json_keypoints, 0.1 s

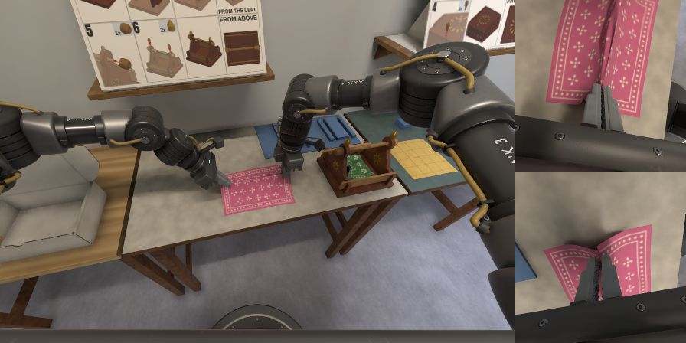R 570 -91 60, -1 5 -100, -97 -22 0, 6. L 531 101 64, 12 -52 -85, -98 -22 0, 2. Base. Head 0 50. Camera 128 0 598, 64 0 -77, 0 -100 0
{"right": {"points": [571.6, -97.2, 179.5, 583.1, -88.6, 59.7, 557.4, -94.4, 59.7]}, "left": {"points": [516.6, 163.1, 165.7, 519.9, 98.5, 64.1, 541.2, 103.2, 64.1]}, "base": [0.0, 0.0, 0.000], "head": [0.001, 0.873]}

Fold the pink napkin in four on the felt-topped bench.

{"right": {"points": [562.8, -99.1, 204.3, 574.2, -90.5, 84.5, 548.7, -96.3, 84.5]}, "left": {"points": [506.9, 161.0, 188.6, 511.0, 96.7, 86.9, 530.5, 101.1, 86.9]}}
